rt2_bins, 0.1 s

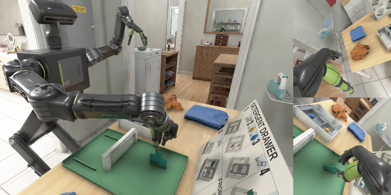R 625 -208 108, 0 0 -100, 18 98 0, 22, tips 15 28 124, 24 65 125, 6 65 125, -10 40 65, -21 39 60. L 299 420 394, 0 0 -100, -100 0 0, 96, tips 15 12 123, 21 -106 124, 4 -106 125, -13 -107 122, -28 -104 102. Base. Camera 720 -675 487, -28 88 -39, 95 31 2

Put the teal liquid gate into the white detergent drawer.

0 128 128 121 128 128 128 197 128 128 128 128 128 128 128 128 128 128 128 128 128 128 128 128 128 128 128 128 128 0 128 128 128 128 128 128 128 128 128 128 128 128 128 128 128 128 128 128
